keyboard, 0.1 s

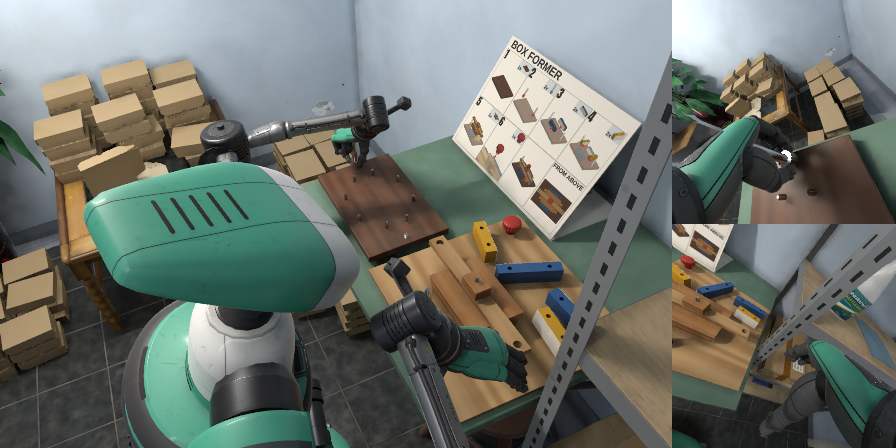R 137 737 409, 0 100 0, 98 0 20, 96, tips 15 -12 123, 21 106 124, 4 106 125, -13 107 122, -28 104 102. L -19 893 1113, -1 100 0, 61 0 -80, 16, tips 15 -31 124, 24 -60 125, 6 -63 126, -10 -43 56, -22 -42 51. Base. Camera 1743, -6 71 70, 100 8 0

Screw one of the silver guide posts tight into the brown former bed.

L> f1 x15
